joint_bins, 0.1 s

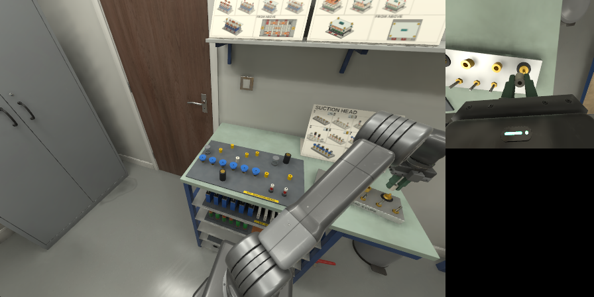R joints 38 61 39 0 81 -37, 572 -480 983, 0 1 -100, -1 -100 -1, 19. Torso joints 480. Base. Camera -87 27 1533, 73 28 -63, 36 -93 0

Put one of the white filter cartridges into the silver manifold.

129 130 126 128 128 127 24 128 128 128 128
